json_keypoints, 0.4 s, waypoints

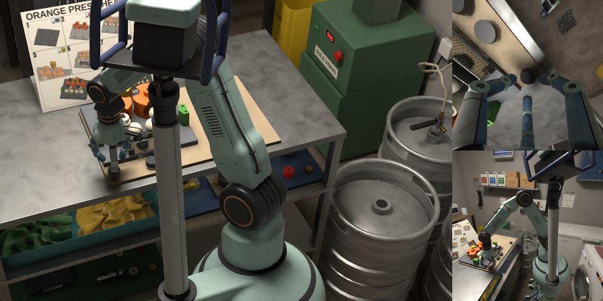R 370 223 68, 0 0 -100, -35 94 0, 43, tips 0 -29 147, 25 15 147, -26 14 146. Base. Camera -1016 544 1444, 66 -31 -69, -39 -92 4
{"arm": {"points": [370.2, 222.7, 187.8, 381.0, 193.4, 67.8, 359.4, 252.3, 67.8], "thumb": [0.0, -29.4, 146.8], "index": [25.2, 14.6, 146.8], "middle": [-25.8, 14.5, 146.4]}, "base": [0.0, 0.0, 0.000]}

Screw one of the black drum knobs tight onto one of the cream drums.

{"arm": {"points": [367.7, 223.1, 153.3, 379.2, 192.1, 33.2, 356.3, 254.4, 33.3], "thumb": [0.0, -31.1, 146.8], "index": [26.9, 15.4, 146.8], "middle": [-27.6, 15.4, 146.4]}}
